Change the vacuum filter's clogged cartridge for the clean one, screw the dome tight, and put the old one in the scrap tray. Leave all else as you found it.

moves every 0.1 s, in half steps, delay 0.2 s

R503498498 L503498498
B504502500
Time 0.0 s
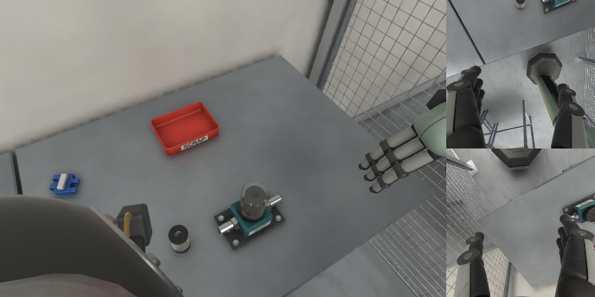C553 R585603313500600500401500487126t500425645i523574647m500574647r477574647e649523280 L493577245500600500599500513126t500576645i523426647m500426647r477426647e481491170

B513508500
R500500500 B525516500
B535523500
B543528500
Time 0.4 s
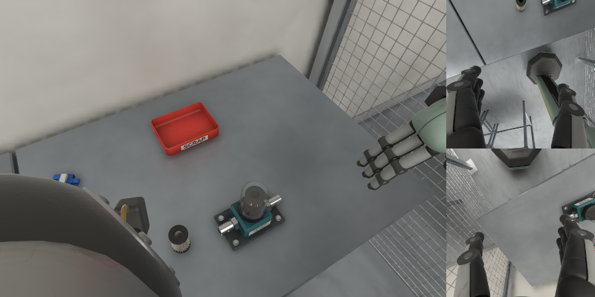C553 R583602316500600500401500487126t500425645i523574647m500574647r477574647e648523282 L491576247500600500599500513126t500576645i523426647m500426647r477426647e479491172

B547530501
B548531501
B544529500
B538524500
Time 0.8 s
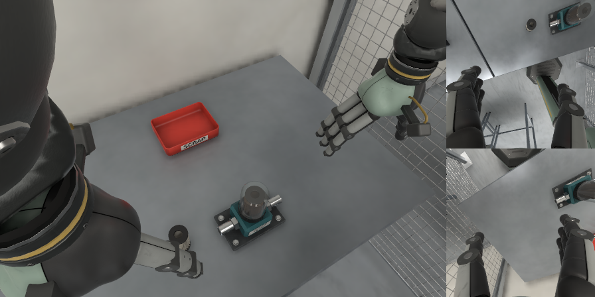C553 R567604334501600500401500487126t500425645i523574647m500574647r477574647e634523298 L475577266500600500599500513126t500576645i523426647m500426647r477426647e465491189

B529518500
B516510500
hold
hold
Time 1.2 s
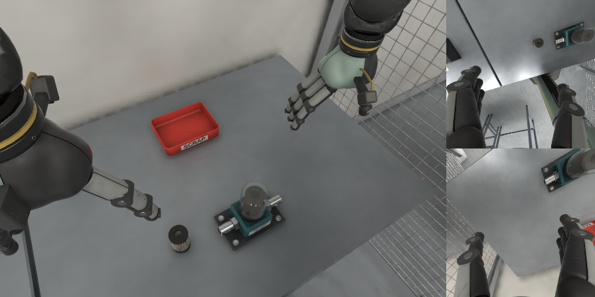C553 R555604348501600500401501487126t500425645i523574647m500574647r477574647e622522314 L463577280501600500599500513126t500576645i523426647m500426647r477426647e453491203

hold
hold
hold
hold
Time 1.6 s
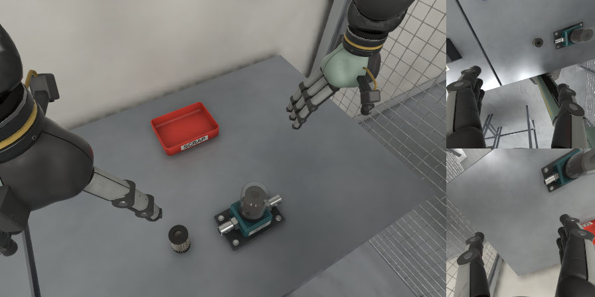C553 R556603347500600500401500487126t500425645i523574647m500574647r477574647e621522315 L465576278500600500599500513126t500576645i523426647m500426647r477426647e452491204

hold
hold
hold
hold
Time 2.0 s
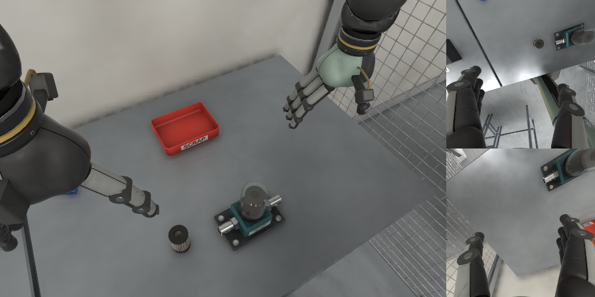C553 R555604348501600500401500487126t500425645i523574647m500574647r477574647e620523315 L463577279500600500599500513126t500576645i523426647m500426647r477426647e452491205

R494502490500506500500t500502500i500498500m500498500r500498500
R484504482500514500500t500506500i500494500m500494500r500494500e486496497
R481502476500518500500t500509500i500491500m500491500r500491500e484486493
R479498473500520500500t500510500i500490500m500490500r500490500e482482490
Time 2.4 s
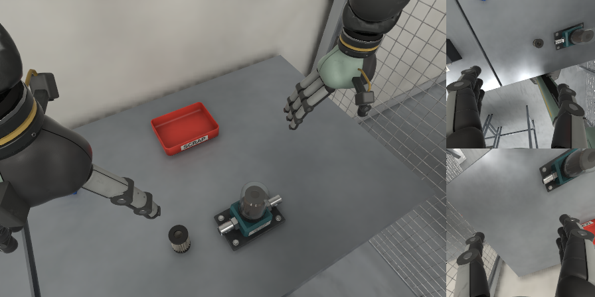C553 R554604346500600500400500490126t500426645i523572647m500572647r477572647e620523315 L464577279500600500599500513126t500576645i523426647m500426647r477426647e452491205

R477500470500524500500t500510499i500490499m500490499r500490499e478484490
R471500468501526502500t500508499i500496499m500496499r500496499e476486491
R469502467500526500500t500506500i500496500m500496500r500496500e473488490
R469504467500528500500t500500501e470488490
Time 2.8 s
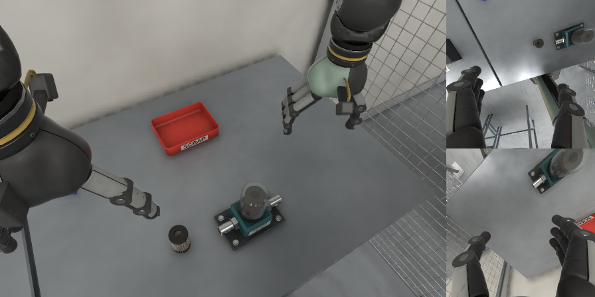C553 R549604341501600500400501507103t500438645i523559647m500559647r477559647e616519313 L464577279500600500599500513126t500576645i523426647m500426647r477426647e452491204

R465506465500530500500t500509502i500491501m500491501r500491501e469490488
R464508463500530500500t500499500i500498500m500498500r500498500e468492486
R463508462501530502500t500501499e466492486
R463504462501530502500t500507500i500497500m500497500r500497500e466492486
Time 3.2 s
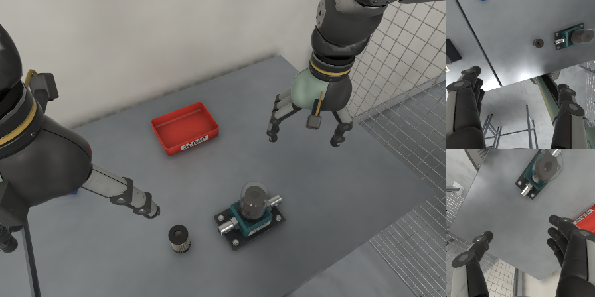C553 R541606334501600500404501529093t500443646i523554647m500554647r477554647e610516310 L464577279500600500599500513126t500576645i523426647m500426647r477426647e452491205

R463504462498530501500t500519500i500490501m500490501r500490501e464494487
R465506461498530501500t500499499i500501500m500501500r500501500
R466506462500530500500
R470504466501528502500
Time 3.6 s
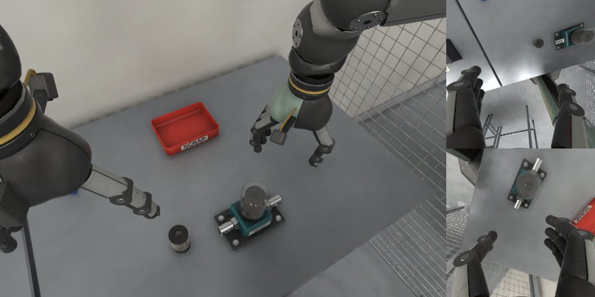C553 R533607326501600499413501550079t500452646i523549647m500549647r477549647e603514307 L464577279500600500599500513126t500576645i523426647m500426647r477426647e452491205

R471502468501528502500t500495499
R473500467500526500500
R475500471500524500500
R476502472500522500500
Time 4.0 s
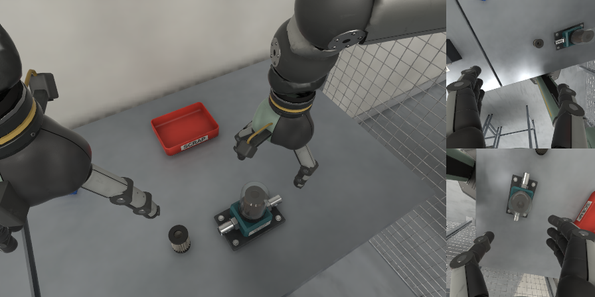C553 R525608319500600500426500567094t500443645i523555647m500555647r477555647e598517306 L464577279500600500599500513126t500576645i523426647m500426647r477426647e452491205

R480504475500518500500
R485502479500514500500
R494500487500508500500
hold
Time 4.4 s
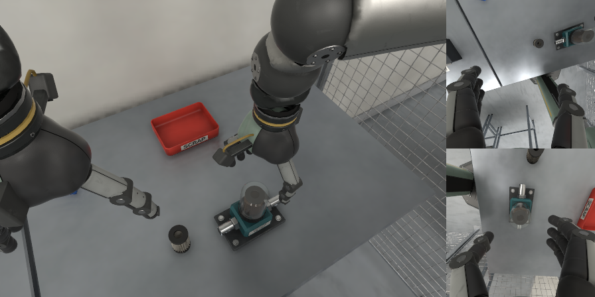C553 R520609313501600500437501578094t500443645i523555647m500555647r477555647e592519305 L464577279500600500599500513126t500576645i523426647m500426647r477426647e452491205

R503498498
hold
hold
hold
hold
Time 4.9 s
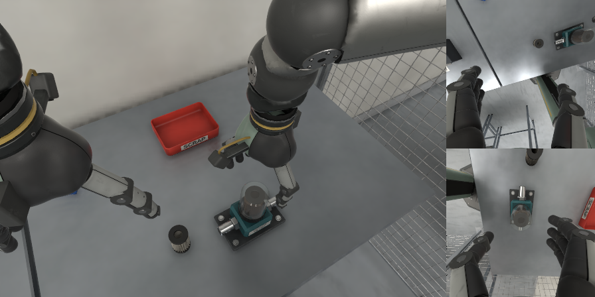C553 R519609312501600500439501579094t500443645i523555647m500555647r477555647e591520305 L464577279500600500599500513126t500576645i523426647m500426647r477426647e452491205

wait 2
R503510498501504502500
R505524497501508502500e498512504
R505536497500508500500
R504542495500510500500
R502546496500510500500
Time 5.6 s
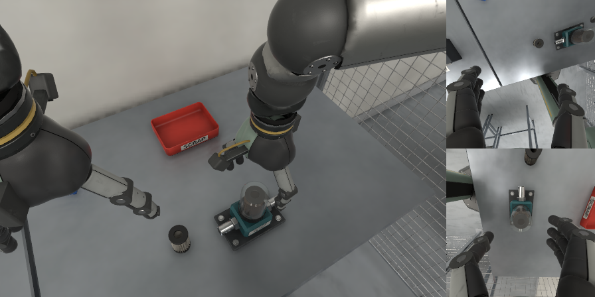C553 R520612312500600500441500581094t500443645i523555647m500555647r477555647e591521305 L464577279500600500599500513126t500576645i523426647m500426647r477426647e452491205

R503550498500510500500
R502548499501512502500
R502544499501512502500
R502536499500508500500
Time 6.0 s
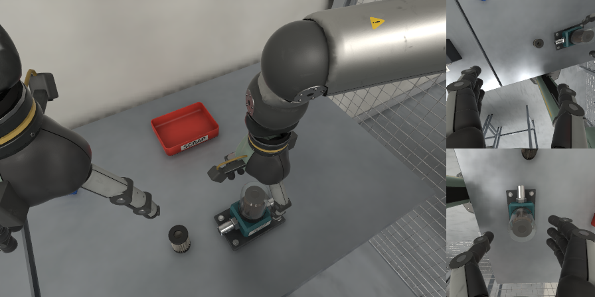C553 R520622312501600500447501585094t500443645i523555647m500555647r477555647e590528307 L464577279500600500599500513126t500576645i523426647m500426647r477426647e452491205

R504530500500506500500
R504516500
hold
hold
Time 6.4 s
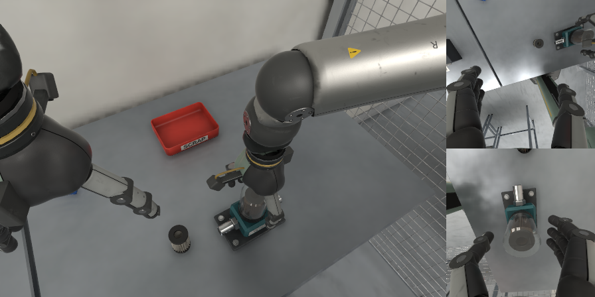C553 R520631312500600500453501588094t500443645i523555647m500555647r477555647e589534308 L464577279500600500599500513126t500576645i523426647m500426647r477426647e452491205

hold
R501498497t500505500i500499500m500499500r500499500
Rt500508500i500496500m500496500r500496500
R499500498
R499498498t500503500i500496500m500496500r500496500
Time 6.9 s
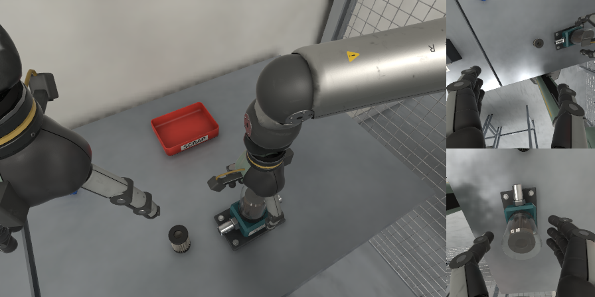C553 R520631312500600500454500589094t500444645i523555647m500555647r477555647e590534309 L464577279500600500599500513126t500576645i523426647m500426647r477426647e452491205

Ri500496500m500496500r500496500
Rt500501500i500496500m500496500r500496500
Rt500502500i500496500m500496500r500496500
Rt500503500i500495500m500495500r500495500
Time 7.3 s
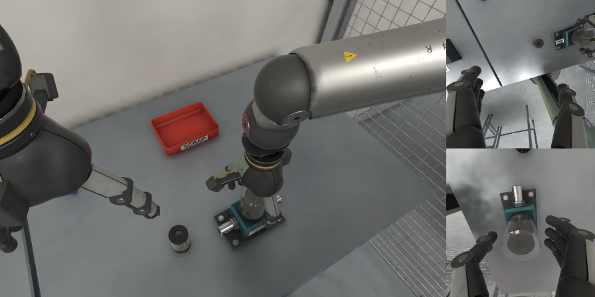C553 R519631312500600500454500589083t500449645i523550647m500550647r477550647e589534308 L464577279500600500599500513126t500576645i523426647m500426647r477426647e452491205

Rt500503500
Rt500503500i500495500m500495500r500495500
Rt500503500i500495500m500495500r500495500
Rt500504500i500495500m500495500r500495500
